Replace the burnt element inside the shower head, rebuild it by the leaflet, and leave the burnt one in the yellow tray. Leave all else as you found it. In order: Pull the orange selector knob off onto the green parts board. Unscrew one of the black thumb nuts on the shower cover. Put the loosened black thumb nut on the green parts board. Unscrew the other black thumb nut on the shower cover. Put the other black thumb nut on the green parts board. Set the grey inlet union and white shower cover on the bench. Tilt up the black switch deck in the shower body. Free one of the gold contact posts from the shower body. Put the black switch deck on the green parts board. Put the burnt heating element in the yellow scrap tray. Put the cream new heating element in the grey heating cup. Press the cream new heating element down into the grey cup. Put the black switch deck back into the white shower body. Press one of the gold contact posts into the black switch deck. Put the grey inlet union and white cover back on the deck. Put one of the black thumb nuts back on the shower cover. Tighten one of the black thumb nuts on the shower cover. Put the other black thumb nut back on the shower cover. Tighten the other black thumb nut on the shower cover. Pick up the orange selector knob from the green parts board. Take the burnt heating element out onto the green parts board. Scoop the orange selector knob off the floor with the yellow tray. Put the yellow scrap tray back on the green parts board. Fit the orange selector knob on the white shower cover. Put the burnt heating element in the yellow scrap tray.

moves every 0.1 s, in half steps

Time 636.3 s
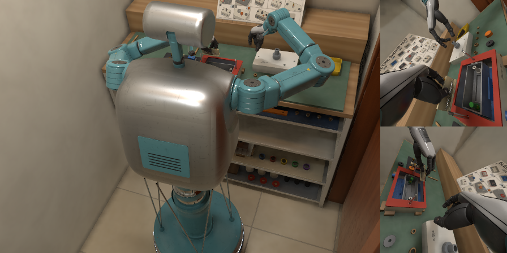C548 R551756589500600500451500587021t523542624i521597625m504561625e593723505 L497764601507596528412519456000t518447619i520424625m503440627e402741573

L539514451
L533522458
L525532468
L515536480e510514493
L508530485
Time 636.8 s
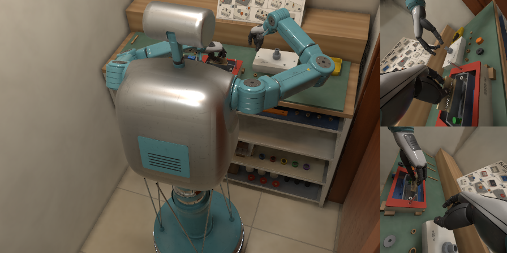C548 R551756589500600500451500587021t523542624i521597625m504561625e593723505 L505771591507596528412519456000t518447619i520424625m503439627e409746572

L503518492
hold
hold
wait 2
L499500503
L499504503
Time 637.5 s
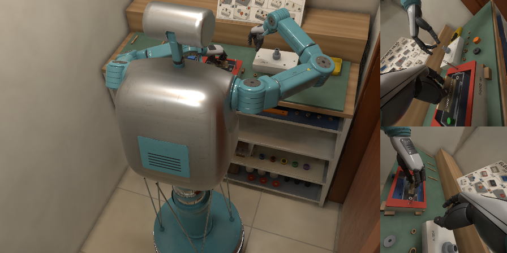C548 R551756589500600500451500587021t523542624i521597625m504561625e593723505 L505773590507596528412519457000t518447619i520424625m503439627e409747571

L498506505
L498510505
L498510505
L500510504498500501500
L501510502
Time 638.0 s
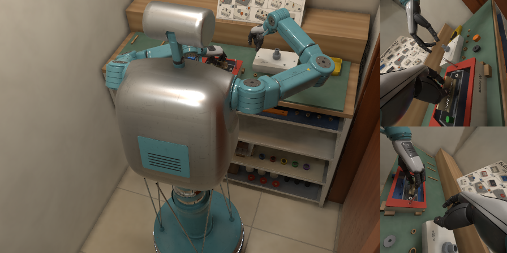C548 R551756589500600500451500587021t523542624i521597625m504561625e593723505 L505776591507596527412519456000t518447619i520424625m503439627e408748571

L503510501
L500510500
L500510500
L500512500
L500512500
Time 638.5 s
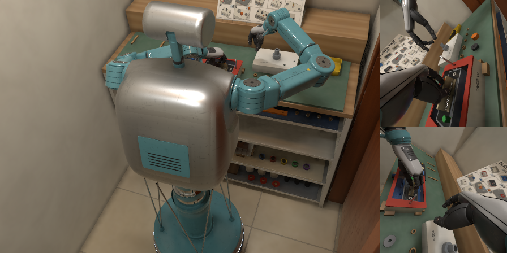C548 R551756589500600500451500587021t523542624i521597625m504561625e593723505 L505778591507596527412519456000t518446619i520424625m503439627e408749570

L500512500
L498512501
L498512501
L498510501
L500508500
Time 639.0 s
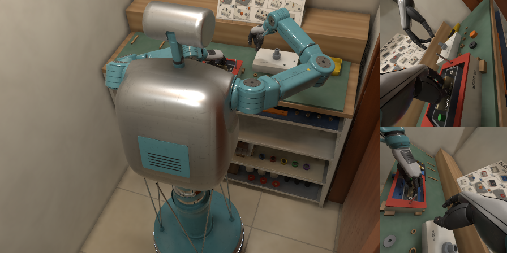C548 R551756589500600500451500587021t523542624i521597625m504561625e593723505 L505781591507596527412519456000t518446619i520424625m503439627e408750569

L500508500
hold
L500502500
hold
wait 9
L502502499503498501500
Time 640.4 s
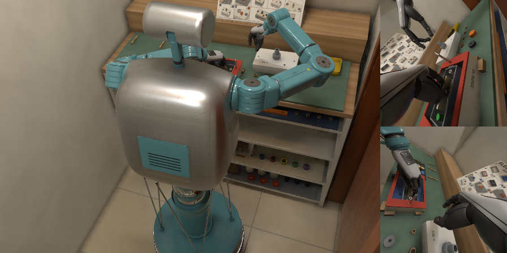C548 R551756589500600500451500587021t523542624i521597625m504561625e593723505 L505783592507596527412519456000t518446619i520424625m503439627e408751569

hold
L502504499
hold
L499504498501498502500
L500504496503498501500
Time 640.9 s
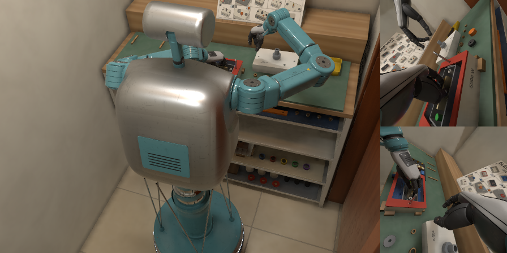C548 R551756589500600500451500587021t523542624i521597625m504561625e593723505 L505783591506596529413519455000t518446619i520424625m503439627e408751569

hold
L501502497503498501500
hold
hold
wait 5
L500502500
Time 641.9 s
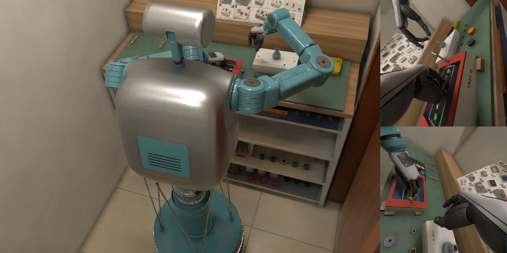C548 R551756589500600500451500587021t523542624i521597625m504561625e593723505 L505784591505595530413519455000t518446618i520424625m503439627e409752568

hold
L502504499
hold
L501506497
L500500500
hold
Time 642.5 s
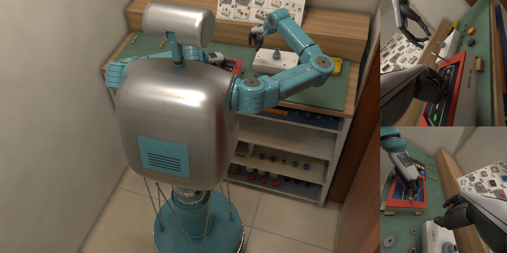C548 R551756589500600500451500587021t523542624i521597625m504561625e593723505 L505784591505595530413519455000t518446618i520424625m503439627e409752568

Lt502493496i501500500
Lt503493496i502499500
Lt504494497
Li502501500
Li501503500m501505498
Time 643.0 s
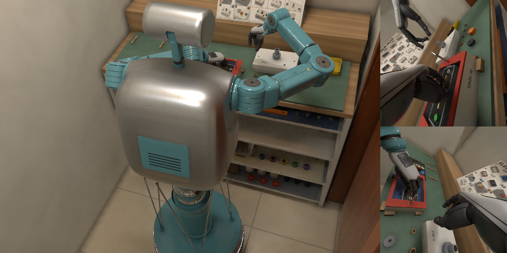C548 R551756589500600500451500587021t523542624i521597625m504561625e593723505 L505784591505595530413519455000t521445618i522422625m503440627e409752568

Lt499496498i500504500m500504498
hold
hold
hold
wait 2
L500502500500502500500
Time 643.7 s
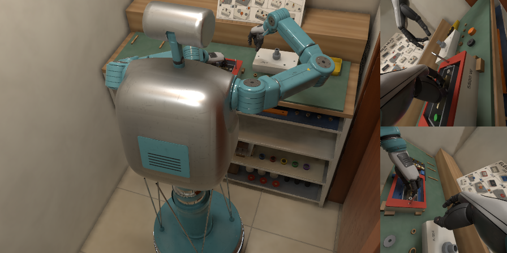C548 R551756589500600500451500587021t523542624i521597625m504561625e593723505 L505784591505595530413519455000t521445618i522423626m502440627e409752568

L500502500500504500500
L500502500500504500500
L498502501500504500500
hold
L500502500500502500500
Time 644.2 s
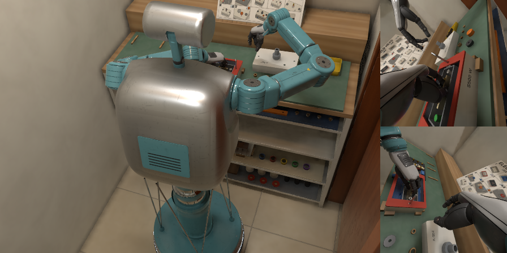C548 R551756589500600500451500587021t523542624i521597625m504561625e593723505 L505784591506595530412519457000t521445618i522423626m502440627e408752568

L500502500500502500500
L498500501
hold
L498502501
L498502501
hold
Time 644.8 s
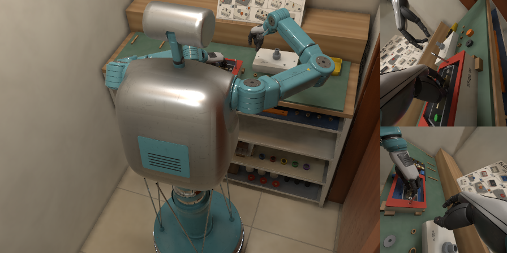C548 R551756589500600500451500587021t523542624i521597625m504561625e593723505 L505784591506595530411519458000t521445618i522423626m502440627e408752568

L496502502
hold
hold
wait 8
L501500502
L501500502498498501500
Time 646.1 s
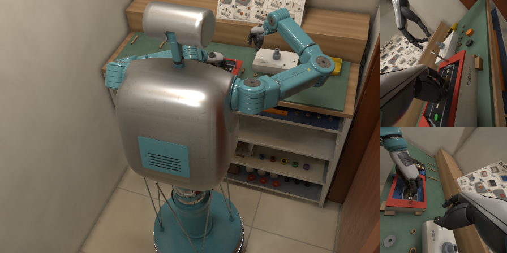C548 R551756589500600500451500587021t523542624i521597625m504561625e593723505 L505784591506595530411519458000t521445618i522423626m502440627e407752568

hold
L500502500496498502500
L500502500496498502500
L501500502496498502500
L501500502496496502500
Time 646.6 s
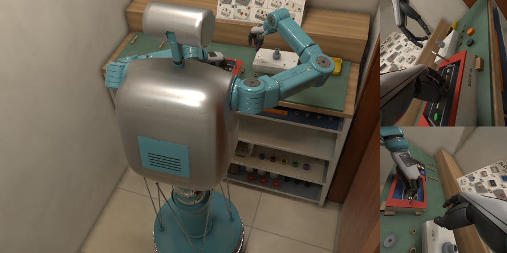C548 R551756589500600500451500587021t523542624i521597625m504561625e593723505 L505784591504596527412516455000t521445618i522423626m502440627e409751569

hold
L502502499497498499500
hold
hold
hold
L500502500
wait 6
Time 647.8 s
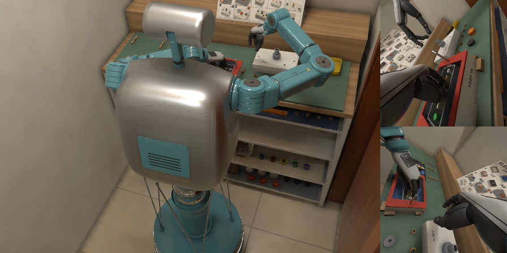C548 R551756589500600500451500587021t523542624i521597625m504561625e593723505 L505784591504597525413516454000t521445618i522423626m502440627e409751569

Lt499500500i500493500m500496500
Lt498500500
Li500493500
L500502500t498500500i500495500m500496500
Lt498500500i500499500m500496500
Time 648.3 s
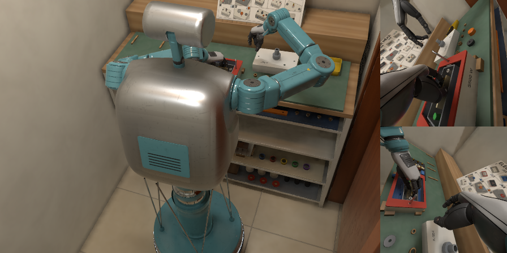C548 R551756589500600500451500587021t523542624i521597625m504561625e593723505 L505784591504597525413516454003t520444617i522415626m502437626e409751569

Li500502500m499495500
hold
hold
L501502502
hold
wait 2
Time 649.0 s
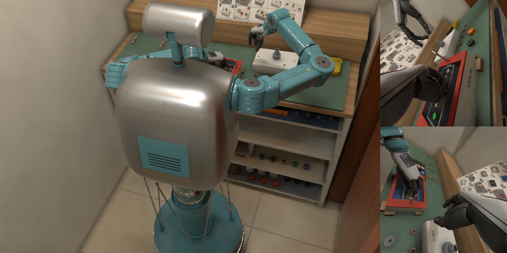C548 R551756589500600500451500587021t523542624i521597625m504561625e593723505 L505784591504597525413516454002t519443617i522417626m502435626e409752569

L500498500
L500494500
L500490500t500501501m500502501
L502488499t501501500
L502488499497502499500t501500500
